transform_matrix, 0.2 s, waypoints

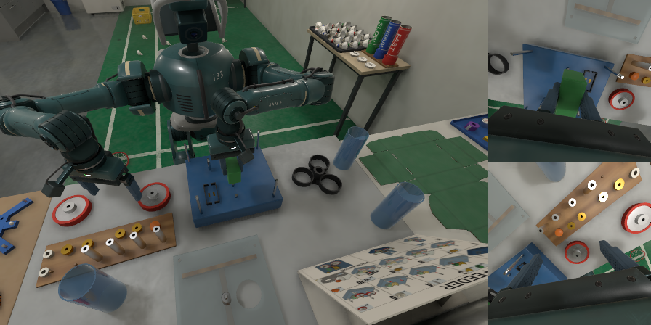R 433 -283 211, 0 0 -100, -41 -91 0, 110. L 438 26 212, 0 1 -100, -5 -100 -1, 36. Base. Camera 823 -58 693, -62 19 -76, 28 96 1
right matrix: 0.911 -0.412 -0.001 0.433 -0.412 -0.911 0.003 -0.283 -0.002 -0.003 -1.000 0.211; gripper: 0.110
left matrix: 0.999 -0.049 0.001 0.438 -0.049 -0.999 0.005 0.026 0.001 -0.005 -1.000 0.212; gripper: 0.036
base: 0.000 0.000 0.000

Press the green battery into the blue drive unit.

right matrix: 0.911 -0.412 -0.001 0.433 -0.412 -0.911 0.004 -0.283 -0.002 -0.003 -1.000 0.211
left matrix: 1.000 -0.029 0.000 0.423 -0.029 -1.000 0.003 -0.012 0.000 -0.003 -1.000 0.195; gripper: 0.000
